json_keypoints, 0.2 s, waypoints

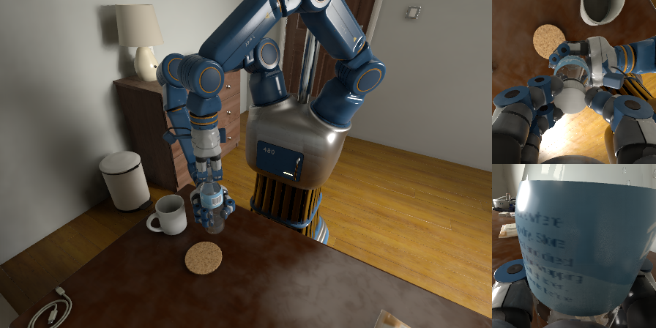R 537 -19 796, 64 77 1, 77 -64 0, 16, tips 0 -21 113, 15 18 114, -16 18 114. L 521 -47 925, 1 0 -100, -71 -70 -1, 22, tips 0 23 115, 17 -20 116, -18 -23 117. Camera 887 272 1271, -71 -41 -57, -51 86 2
{"right": {"points": [461.0, -111.4, 794.8, 523.3, -7.3, 795.7, 551.4, -30.4, 795.6], "thumb": [0.0, -21.0, 113.2], "index": [14.7, 18.1, 114.3], "middle": [-15.9, 17.9, 114.2]}, "left": {"points": [519.1, -47.6, 1045.4, 505.6, -61.9, 925.2, 535.5, -32.6, 925.6], "thumb": [0.0, 22.8, 115.2], "index": [17.2, -19.8, 115.9], "middle": [-18.3, -23.5, 116.7]}}

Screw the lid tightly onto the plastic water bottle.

{"right": {"points": [461.2, -111.2, 796.5, 529.3, -11.8, 796.4, 545.9, -25.5, 796.3], "thumb": [0.0, -6.0, 104.5], "index": [15.3, 8.5, 109.4], "middle": [-15.3, 8.7, 109.5]}, "left": {"points": [517.4, -45.3, 1043.0, 505.0, -51.1, 923.0, 529.6, -40.4, 922.9], "thumb": [0.0, 6.1, 105.8], "index": [-2.1, -9.2, 108.1], "middle": [0.7, -5.0, 104.1]}}
